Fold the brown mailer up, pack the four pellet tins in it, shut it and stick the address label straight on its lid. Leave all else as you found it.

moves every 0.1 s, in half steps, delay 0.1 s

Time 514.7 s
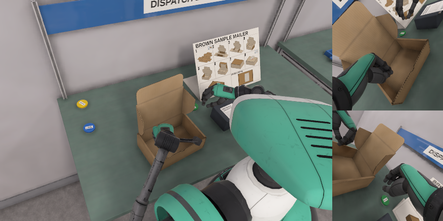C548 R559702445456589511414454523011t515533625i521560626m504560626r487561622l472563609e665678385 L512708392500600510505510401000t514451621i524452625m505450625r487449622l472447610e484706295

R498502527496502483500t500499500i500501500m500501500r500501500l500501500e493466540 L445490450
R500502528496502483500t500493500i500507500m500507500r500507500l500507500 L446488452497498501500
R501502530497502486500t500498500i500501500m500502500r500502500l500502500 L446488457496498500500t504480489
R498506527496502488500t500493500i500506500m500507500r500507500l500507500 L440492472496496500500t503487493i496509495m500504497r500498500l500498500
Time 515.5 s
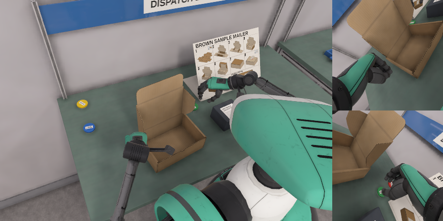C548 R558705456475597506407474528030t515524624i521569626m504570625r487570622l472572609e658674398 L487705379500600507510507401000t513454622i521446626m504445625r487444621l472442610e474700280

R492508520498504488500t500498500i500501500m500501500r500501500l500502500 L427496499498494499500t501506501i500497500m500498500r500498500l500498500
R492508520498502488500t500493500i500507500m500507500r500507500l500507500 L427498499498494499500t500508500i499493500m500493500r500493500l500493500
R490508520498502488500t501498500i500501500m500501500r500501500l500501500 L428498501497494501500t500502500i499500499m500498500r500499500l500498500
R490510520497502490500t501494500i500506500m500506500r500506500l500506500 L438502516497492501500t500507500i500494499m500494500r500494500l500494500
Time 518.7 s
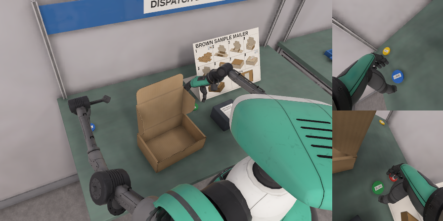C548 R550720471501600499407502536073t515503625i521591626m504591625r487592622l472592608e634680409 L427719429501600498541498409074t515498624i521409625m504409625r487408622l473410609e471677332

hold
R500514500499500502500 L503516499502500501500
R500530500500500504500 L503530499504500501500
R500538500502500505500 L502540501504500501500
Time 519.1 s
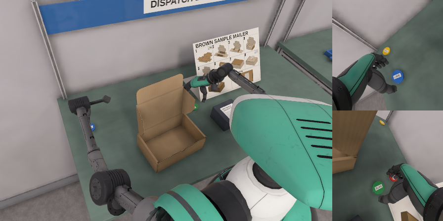C548 R550722471501600499407501536073t515503625i521591626m504591625r487592622l472592608e634681408 L427721429500600499541499409074t515498624i521409625m504409625r487408622l473410609e472679331

R500538500 L501536503504500501500
R500538500502500505500 L504538501504500501500
R500538500 L502536501506500502500
R500530500501500503500 L502530501
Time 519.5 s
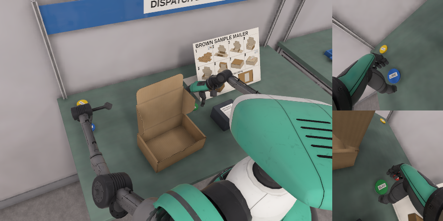C548 R549730471497600500407498535073t515503625i521591626m504591625r487592622l472592608e634684406 L427729429499600501541502409074t515498624i521409625m504409625r487408622l473410609e473681330

R501522498 L500522500
R500518500 L500516500
R500516500 L500516500
hold
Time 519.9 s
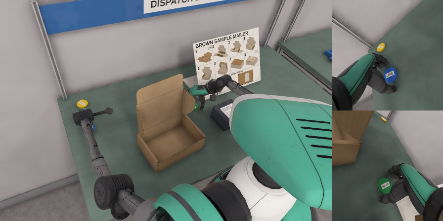C548 R549734471497600500407497535073t515503625i521591626m504591625r487592622l472592608e633686406 L427734429499600503541503409074t515498624i521409625m504409625r487408622l473410609e474682330

hold
R500504500 L500502500
hold
Rt501502500m500497500r501498500l500497501 Lt500497500i500503500m500503500r500503500l499502500
R500506500t500508500i500494500m500492500r501492500l500491501 L500504500496500499500t500491500i500509500m500508500r500508500l499507500
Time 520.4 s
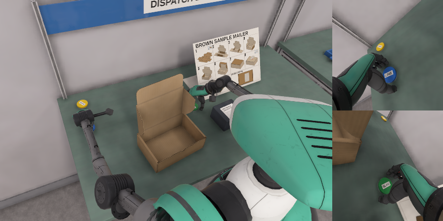C548 R549735471497600500407497536073t515502625i521591626m504591625r487592622l472591609e633686406 L427735429499600502541503409074t515498624i521409625m504409625r487409622l473411609e474682331

R498506499499500497500t500511500i500490500m500488500r500489500l500488501 L499504502493500497500t500487500i500512500m500512500r500512500l499510500
Rt500512500m500488500r500489500 Lt500487500i500512500m500512500r500512500
Rt500512500i500491500m500495500r500495500l500498499 L499504502t501495500i500503500m500502500r500506500l500501499
R500506500500500500500i500496500m500496500r500495500l500499500 Lt501485498i500508499m500504499r500504500l500501500
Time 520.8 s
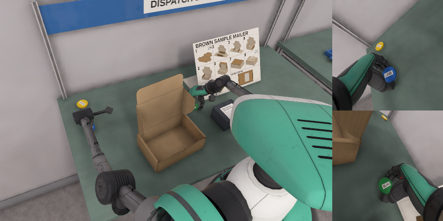C548 R549735471499600500407499536055t515509624i521581626m504578626r488580622l472579609e632685406 L427735430500600499541499409050t515486624i521421625m504421625r487422622l472421609e474680333

Rt500504500i500495500 Lt502475495i500513498m500506499r500504500l500503500
Rt501504500l500499500 Lt502473494i499516497m500508498
Rt501505500 Li499518497m501510498r500503500l500503500
Lt501479496i499516498r500503500l500503500
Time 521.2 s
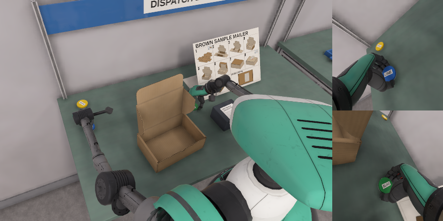C548 R549735471499600500407499536050t515511625i521577626m504577626r487577622l472579609e632685406 L427735430500600500541500409046t515481624i521421625m503421625r487425622l472424609e474680333

Lt501482497i499514499m501509499
Rt501507499i500495499m500498499r500496500l500495500 Lt501485497i500512498m500507499
Rt501516498i500490498m500495499r500493500l500493500 Lt501488498i500510499m500506499
Rt502525496i499486497m500493498 Li500511498
R500504500t502530494i499485497m501493498 Lt501482497i499513498m500507499
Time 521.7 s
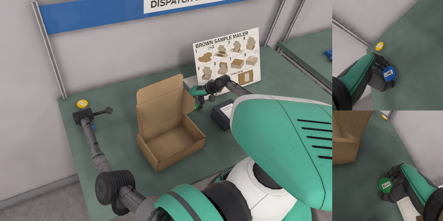C548 R549735471499600500407499536047t515513624i521575625m504575625r487572622l472574609e632685406 L427735430500600500541500409046t515483624i522422625m504421625r487428622l472426609e474680333

Ri499484497m501492498 Lt501480496i499514498
Rt502528494r500499500l500498500 L500502500t501479496
Rt502525495i500485497 Lt502478496i499515498m501508499r500502500l500501500
R498502499t501523496i499486498m500493499l500499500 Lt502479496
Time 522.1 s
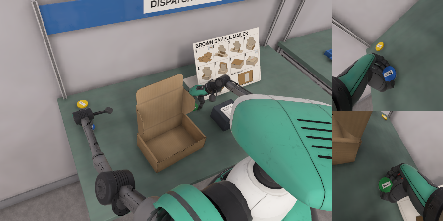C548 R549735471499600500407499536046t515514624i522576625m504575625r488569622l472571609e632685406 L427735430500600500541500409046t515483624i521422625m504422625r487429622l472427609e474680333

Rt501520497i499488498m500494499r500499500
R500500500t501518497i499489498 L500500500
R500496500t501516498 L500496500t501481496i499513498
R500488500t501514498i500490498m500495499 L500488500t501482497
R500478500 L500478500m500507498
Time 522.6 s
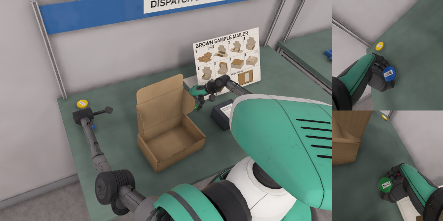C548 R549734471499600500407499535046t515514624i521576626m504575625r488569622l472571609e633685406 L427734430500600499541499409046t515483624i521422626m504422626r487430622l472427609e474680333

R500468500t501514499 L500468500t501483497i499512498
R501464498i499491499 L499464497
R502474501t501514498m501495499 L498474499m501506499
hold
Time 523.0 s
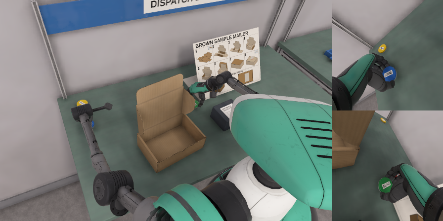C548 R549728471498600500407499536046t515514625i521576626m503575625r488569622l472571609e634684407 L427728429500600499541499409046t515483624i521422625m503422625r487430622l472427609e473679332

hold
hold
R503478493 L505480493
R508454486500498500500 L508464486
